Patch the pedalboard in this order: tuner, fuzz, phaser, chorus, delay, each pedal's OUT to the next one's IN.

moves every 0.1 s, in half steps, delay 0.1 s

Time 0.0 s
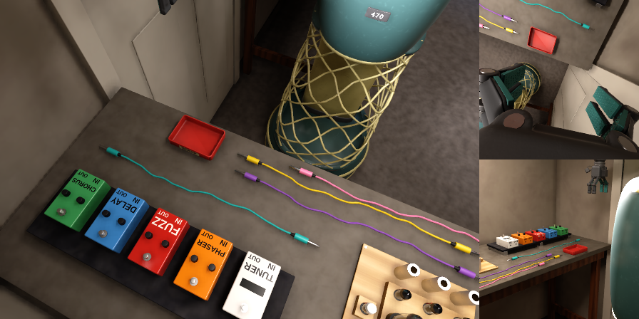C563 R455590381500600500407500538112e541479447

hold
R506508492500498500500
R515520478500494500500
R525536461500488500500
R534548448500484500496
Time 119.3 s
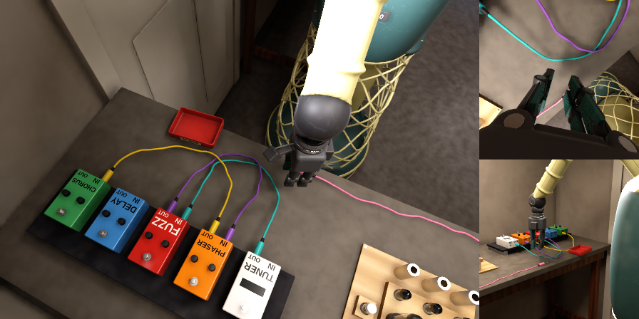C563 R536654321500600500503500600030e552504396

R541516526500534500500e513496504
R539530525501532498500e504504497
R539542525501530498500e498512486
R532542520500524500500e493512483
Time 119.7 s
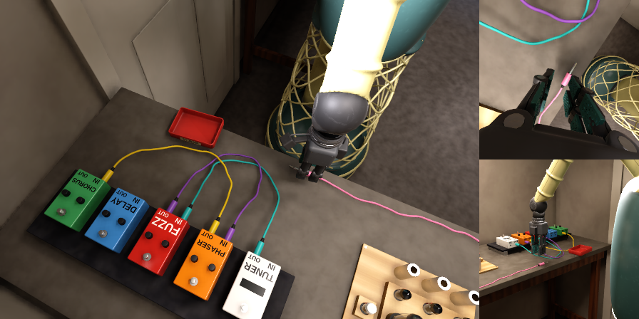C563 R545659327500600500528500596030e557504397

R521530512500516500500
R509516509
R503504504500502500500
R500498500
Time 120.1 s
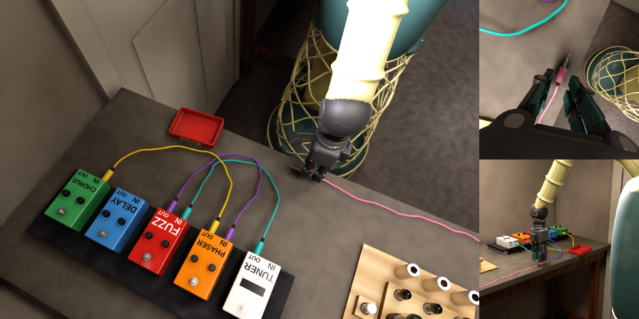C563 R549665329500600500538500593030e557506394

hold
hold
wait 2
R502502501500502500503
R502506501500504500503e489502499
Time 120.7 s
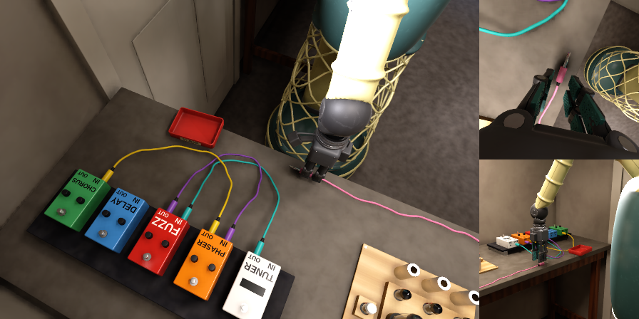C563 R549664329500600500538500593030e557506394

R502508501500504500493
R502510501500504500500
R502512501
R502512501500502500500
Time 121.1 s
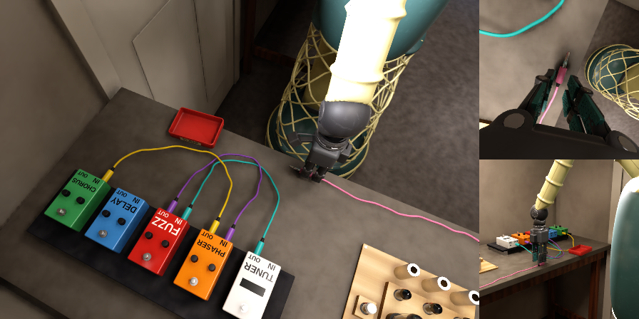C563 R549666330500600500541500591026e556507393

R499512502500504500500
R499512502
R500510500
R500510500500500500503
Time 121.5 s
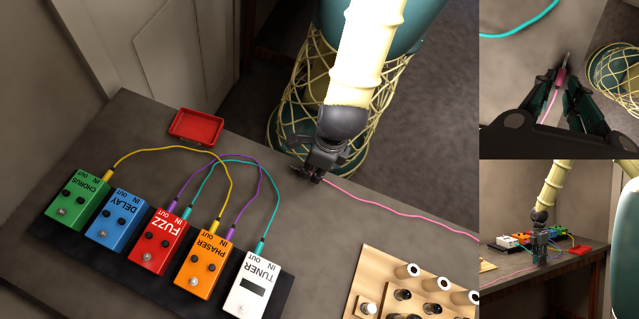C563 R549669330500600500543500591026e556508391

R500510500500500500503
R500510500500500500495
R500506500
hold
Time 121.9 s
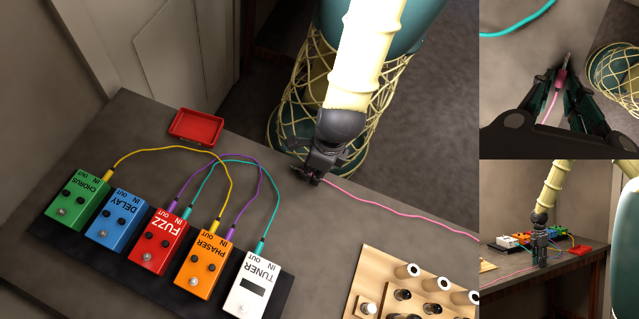C563 R549671330500600500543500590024e556510390

hold
hold
R500500500500500500476
hold
hold
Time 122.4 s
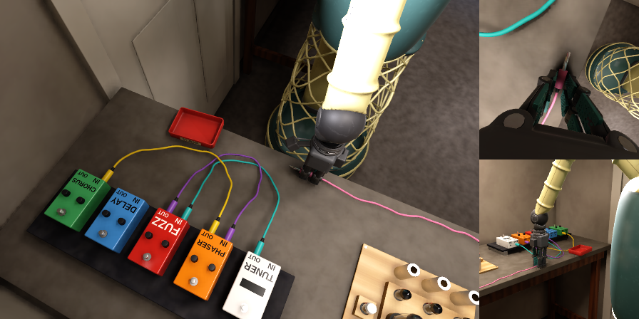C563 R549672330500600500543500591014e556510389

hold
R502500501
hold
hold
R500500500
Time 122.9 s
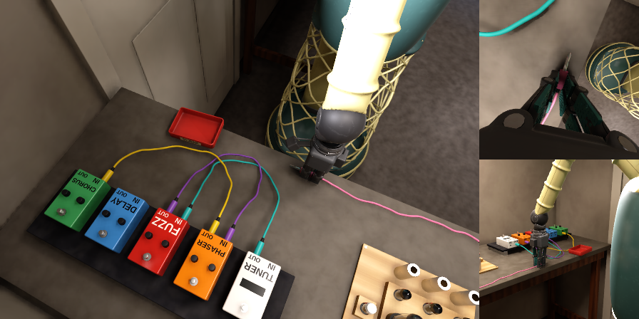C563 R549672330500600500543500590013e556510389

hold
hold
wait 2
R495484502500498500500
R488464503500496500500
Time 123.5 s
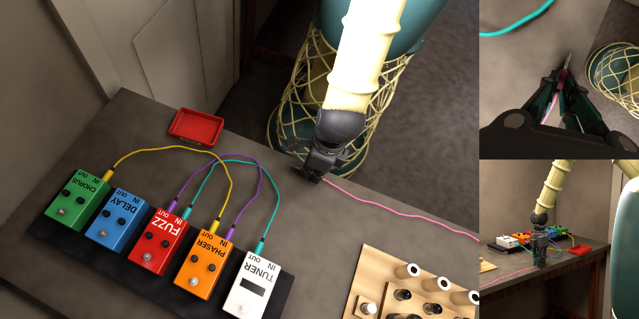C563 R549672330500600500543500591013e556510389

R476450508500494500500
R466444515500494500500e468464542
R456448518500496500500
R446452520500496500500
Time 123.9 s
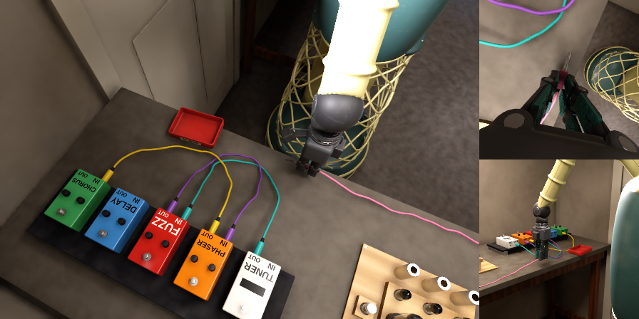C563 R544662331500600500539500592013e552504397

R439456520
R437462520502498501500
R436466522502498501500
R435468524
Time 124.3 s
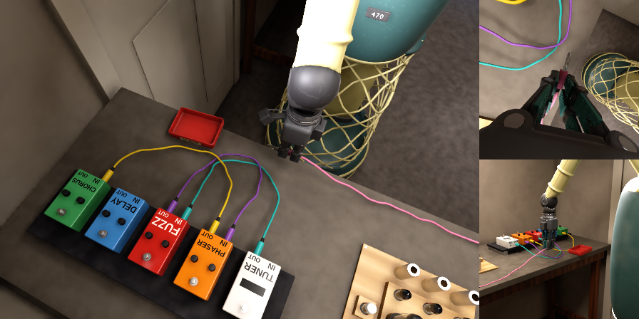C563 R533653335500600500537500593013e543497406

R432468525500498500500
R431472522500496500500e452486535
R430482521
R428490521502496501500
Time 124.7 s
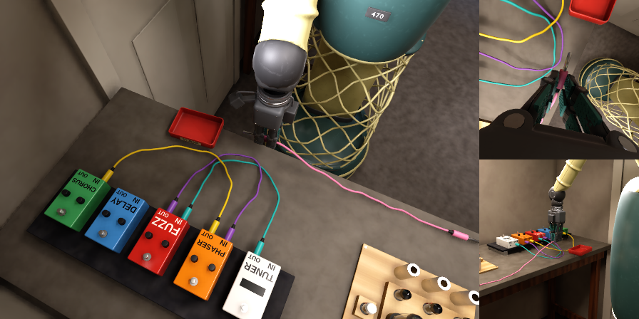C563 R519646341500600500535500594013e534494414

R430494520499494502500
R432494521499494502500e454500522
R431496522502492501500
R427500518502490501500
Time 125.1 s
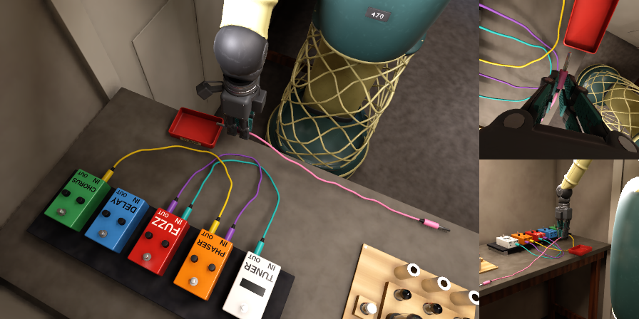C563 R503644345500600500532500595013e523493419

R424502514500488500500
R424500514499486502500
R427498513499484502500e445512522
R429498510500484500500
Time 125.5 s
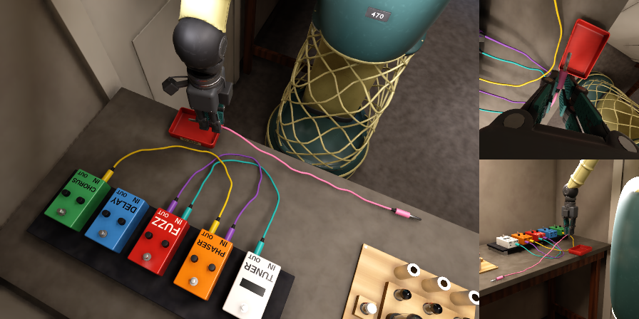C563 R484644349500600500523500597013e511495423

R427498509500482500500
R425500508501480503500
R423498507501478503500e445520522
R427496505500478500500
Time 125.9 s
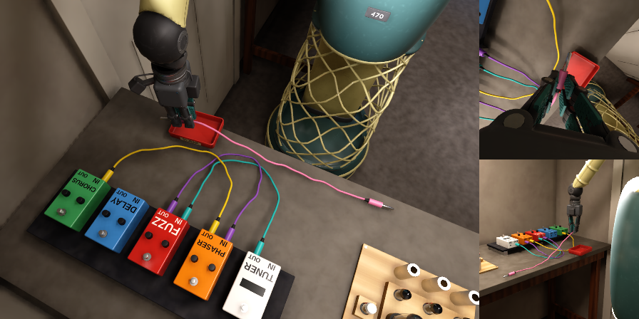C563 R468644351500600500509500600013e499499428

R428496498500474500500
R428498492499470502500
R432502485499468502500
R435506482499466502500
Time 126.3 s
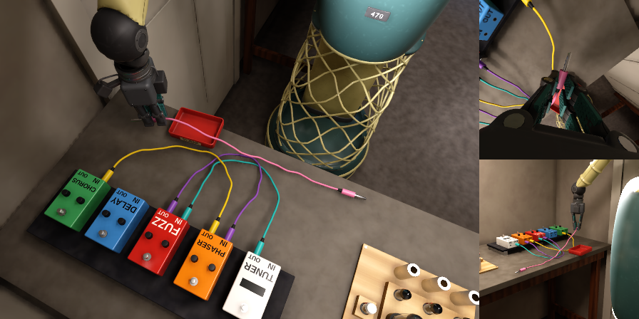C563 R452643351500600500489500599013e486504433

R442510483500464500500
R451512483500464500500e449540509
R457512479499466502500
R459514478499466502500
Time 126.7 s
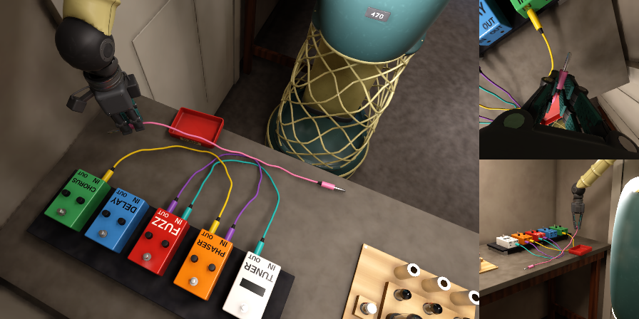C563 R439645347501600500463500593013e474513434

R463518475500464500500
R466520479500468500500
R478512485497480501500
hold
